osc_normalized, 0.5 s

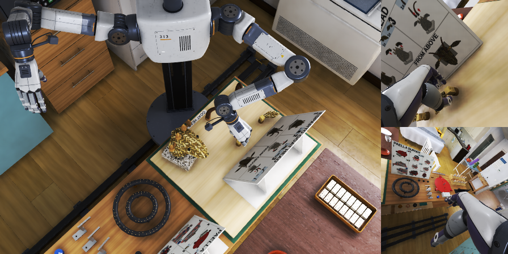R 416 -466 520, 0 0 -100, 100 0 0, 96, tips 15 -12 123, 21 106 124, 4 106 125, -13 107 122, -28 104 102. L 460 239 64, -10 14 -99, -82 -57 0, 21, tips 15 -22 124, 15 -72 126, 6 -43 74, -10 -40 66, -21 -39 59. Base. Camera 1119 -25 1636, -43 3 -90, 10 99 -1

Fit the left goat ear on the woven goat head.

[0.000, 0.000, 0.000, 0.000, 0.000, 0.000, -1.00, 0.000, 0.000, 0.000, 0.000, 0.000, 0.000, 0.000, 0.000, 0.000, 0.000, 0.000, 0.000, 0.000, 0.000, 0.000, -0.009, 0.007, -0.064, 0.008, -0.001, 0.009, 0.56, 0.000, 0.000, 0.000, 0.000, 0.000, 0.000, 0.000, 0.000, 0.000, 0.000, 0.000, 0.000, 0.000, 0.000, 0.000, 0.000, 0.000, 0.000]
